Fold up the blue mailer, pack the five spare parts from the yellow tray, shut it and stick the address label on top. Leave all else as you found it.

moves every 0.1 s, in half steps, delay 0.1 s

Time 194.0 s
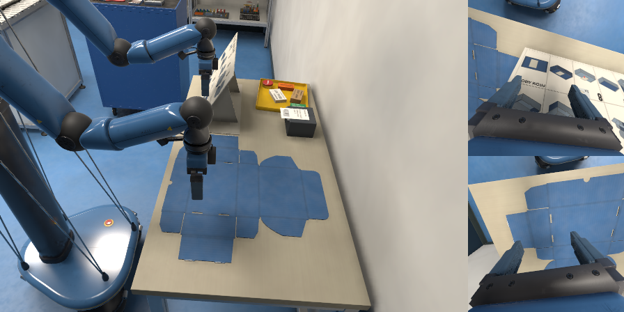C542 R485656397500600500497500600094e408620404 L481656527500600500497500600094e405620520

hold
R500494500 L500494500
R500482500e500482500 L500480500e500482500
R500470500e498468500 L500468500e500468500
R498468500e498466500 L498468500e498466500
R496480500e498480500 L498482500e498480500
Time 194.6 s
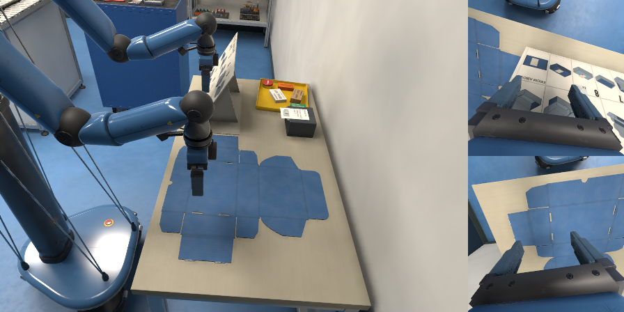C542 R485651397500600500497500600094e408615404 L481650527500600500497500600094e405615520

hold
hold
R502500500
hold
hold
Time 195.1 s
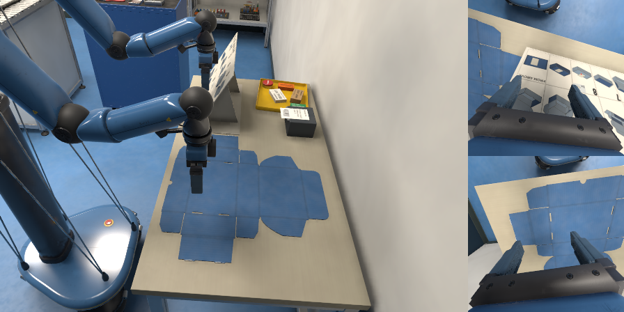C542 R485650397500600500497500600094e408614404 L481650527500600500497500600094e405614520

R455510530502500492460 L456510500498500494460
R411524560503502486460 L416524500497502488460
R390526571505502488460 L396528501497502488460
R388522571506502494500 L396526501496502494461
R390528571506502500465 L398528499496502500500
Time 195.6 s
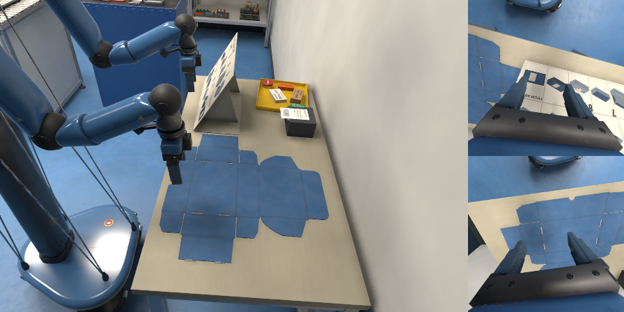C542 R464655411508600503498497600068e385626409 L461655527508600497498503600058e383625519

R394532571506502504500 L404530497496502502500
R397532569506502508500 L406530497496502504500
R397528567506502508500 L408528498496502506500
R405524559504502508500 L420524498496502506500
R420518548504500508500 L436518499498502504500
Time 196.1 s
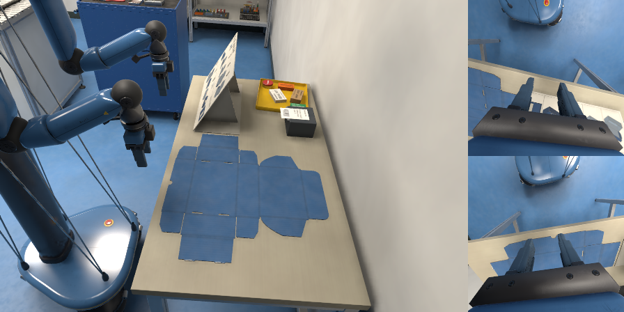C542 R436663429503600507500493600048e360630409 L436663526505600493500507600048e358630517

R455510528502500506500 L464508500
R486504509 L490502502500500502500
L502502500
R504502500502500502500
hold
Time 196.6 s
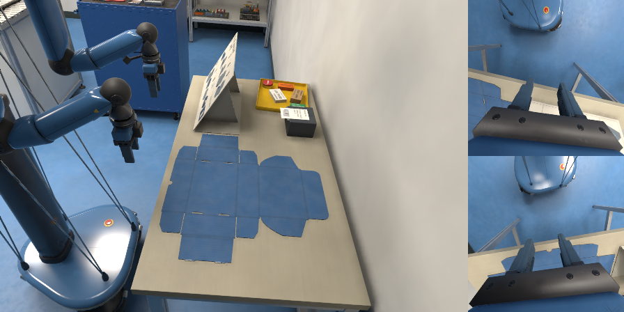C542 R430664433500600508501492600048e357630408 L431664526504600493500507600048e354630516

hold
hold
hold
R498498500
L500500500
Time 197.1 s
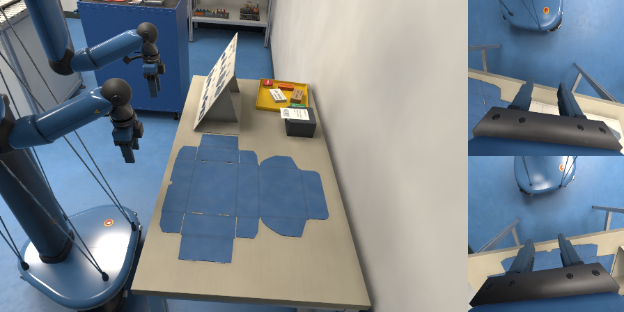C542 R430664433500600508501492600048e357630408 L431664526504600493500507600048e354630516

hold
hold
hold
hold
B504495499
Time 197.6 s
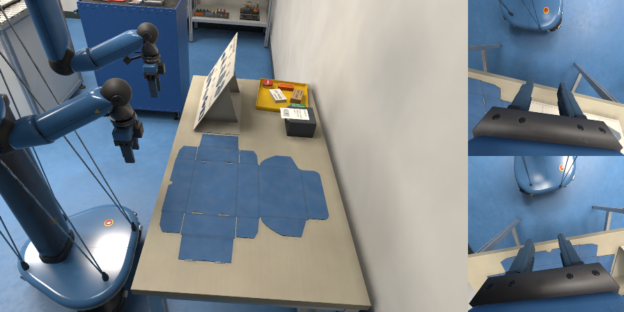C542 R430664433500600508501492600048e357630408 L431664526504600493500507600048e354630516

B511487499
B518478498
L506500492 B524470497
R506504490 B530463496
B533459495
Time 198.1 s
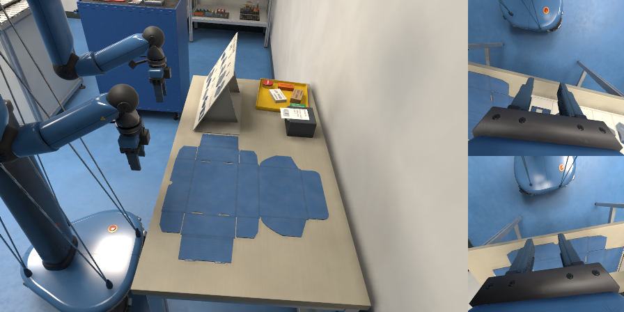C542 R440664420500600508502492600048e367630395 L442664513504600493501507600048e365630503

B535457495
B535457495
B533458496
B530462496
B526468496
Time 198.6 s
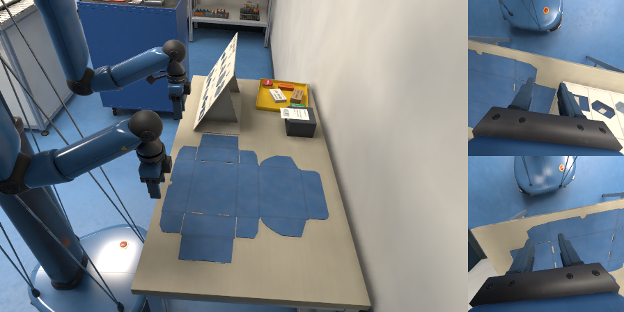C542 R459664394500600508503492600048e385630372 L463664487503600493503507600048e385630480

B520475497
B514483498
B507492499
hold
hold
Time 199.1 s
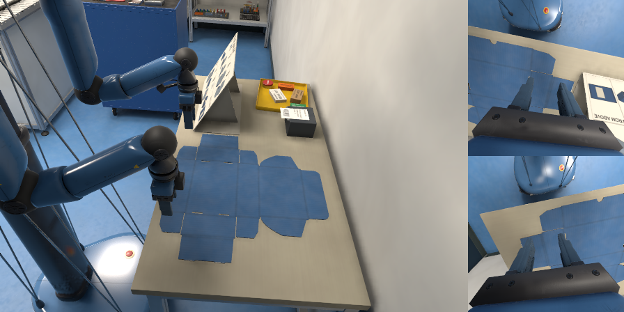C542 R466664385500600508504492600048e391630364 L470664478503600493504507600048e392630472

hold
hold
hold
R504544494 L504544496500500502500
R504586496 L502586498500500504500
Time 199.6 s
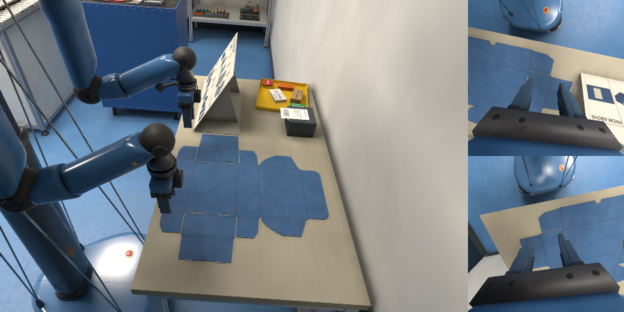C542 R466668386500600508504492600048e390630364 L470668479503600493504507600048e392630472

R500596500 L500596502500500504500
R500590500 L500590504500500502500
R500576500 L500576502500500502500
R500560498 L500558498
R500540498 L500538498
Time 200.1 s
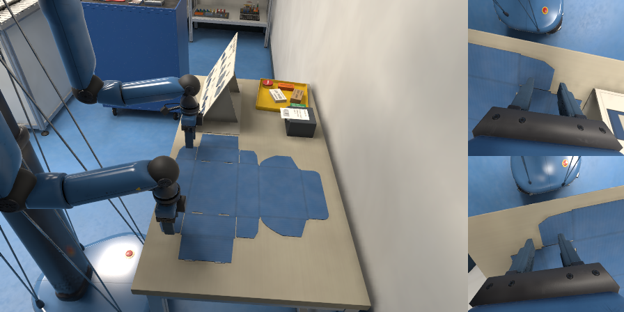C542 R466691386500600508504492600048e388630363 L470691479500600493504507600048e391630472

R500524498 L500524498
R500512500 L500512500
hold
hold
hold
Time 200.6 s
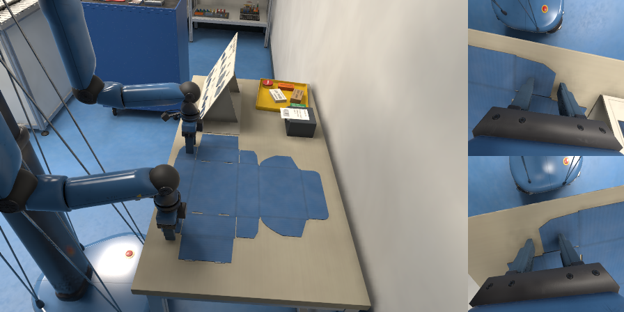C542 R466694386500600508504492600048e388630363 L470694479500600493504507600048e391630472

hold
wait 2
R500500500
hold
hold
R500502504 L500504498
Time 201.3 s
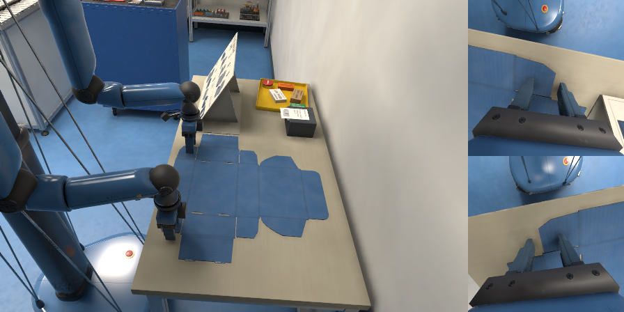C542 R466694386500600508504492600048e388630363 L470694479500600493504507600048e391630472

R500506506 L500506496
hold
R498506504 L498506496
hold
hold
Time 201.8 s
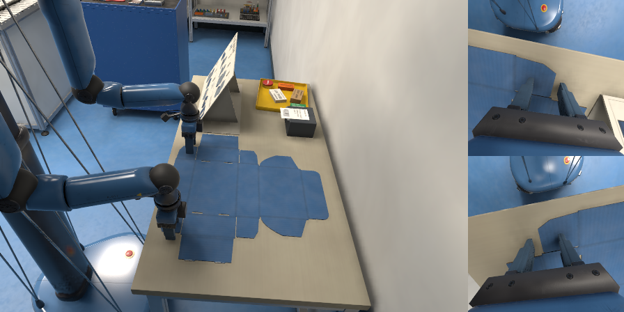C542 R466694386501600507504493600048e388630363 L470694479500600494504506600048e391630472

R502506514 L500504486
R504504524 L502504478
R506504528 L502504476496500500500
R504504522 L502504480
R502498514500500500500 L502498488500500500500
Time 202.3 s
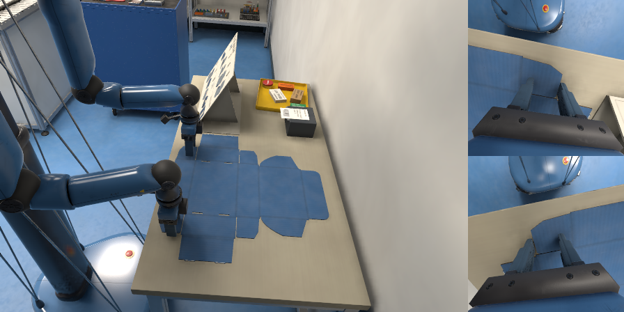C542 R467694389500600506504494600050e390630363 L470694475500600494504506600050e391630472

R502492512500500500500 L502492490502500500500
R504478514 L500478488498500500500
R502468514506498500500 L496470484492500500500
R502476506508496500500 L492478478492498500500
R504490494506494500500 L486494470494496500500
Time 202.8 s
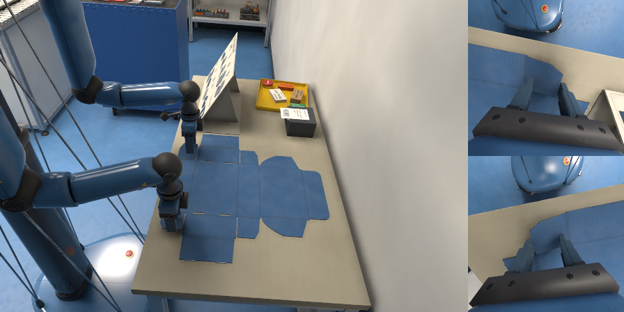C542 R467689390500600505504495600050e391630364 L470689474500600495503505600050e390630472

R510498478506490500500 L481502458494492500500
R515500464506488500500 L475502446496488502500
R517500456504486500500 L471500434496484502500
R517500452504484500500 L469502428494484500500
R515500454504484500500 L471502430494484500500
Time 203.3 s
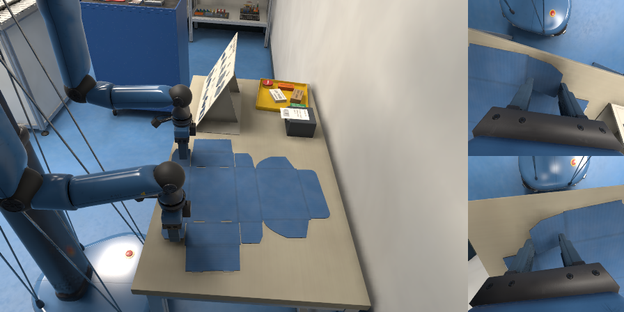C542 R471689378500600505492495600050e392630364 L464688462501600496491504600051e384629473

R513500462504484500500 L475502438494486500500
R508502476504488500500 L483500452492490500500
R504500488504494502500 L491498464492494500500
R500486506508496502500 L498484468490498498500
R498480516512498502500 L502478474486500498500
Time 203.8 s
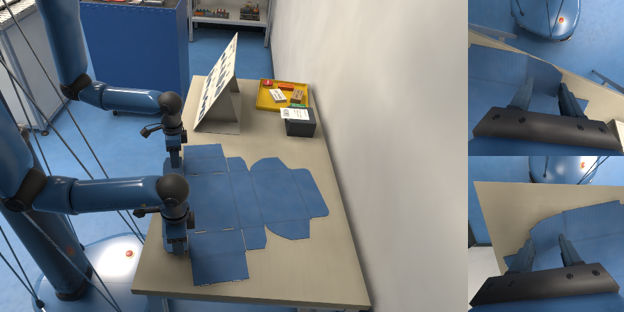C542 R473686370499600506483494598050e394630364 L459687452501600495483505598051e381629475

R500520496516500502500 L500516500482500498500
R504562472516500504500 L496562524482500498500
R502552480514500504500 L498552518486500498500
R500518498510500500500 L502518500490500498500
R498500512512500500500 L504500488488500498500
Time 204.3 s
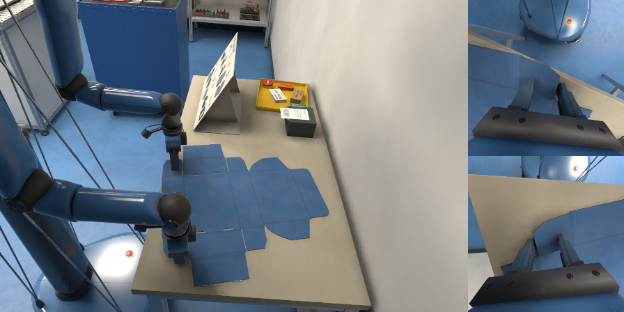C542 R473693367497599517483483597048e396630364 L458693454503599484483516597049e378629473

R496494520518500504500 L504494480480500496500
R496472522534500506500 L506472476464500493500
R498446526548500509500 L508446472452500491500
R493440540546500509500 L509436460456500491500
R491444546534500504500 L507442452466500494500
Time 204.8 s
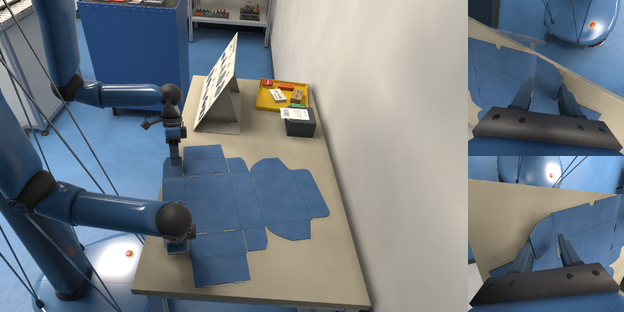C542 R473684374492589545485454588048e399630362 L460684448508589455485546588048e375628471

R489456558524500504500 L509456440476500496500
R487472570514500502500 L511474432486500498500
R487502574494500498500 L513502428506500502500
R487528570474500496500 L511530430526500504500
R491548550458500493500 L509548450540500507500
